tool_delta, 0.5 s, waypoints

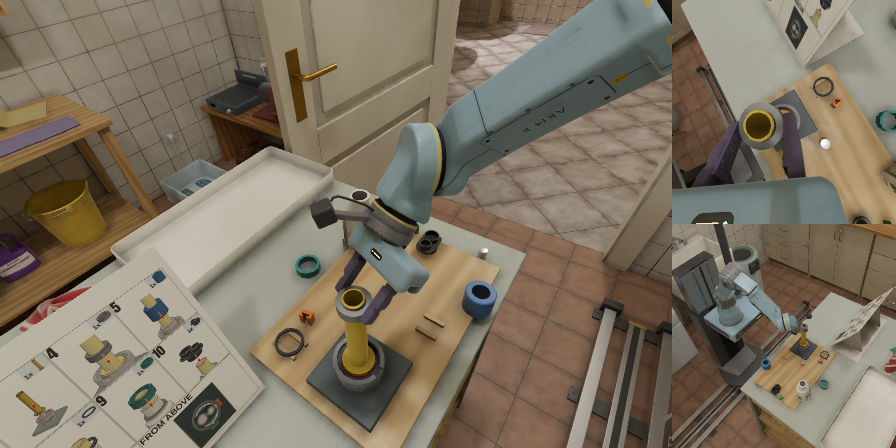R -19 377 285, -57 74 -35, -53 -1 85, 47. Camera 603, -6 68 73, 100 9 0

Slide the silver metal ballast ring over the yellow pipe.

R446499562500500500490
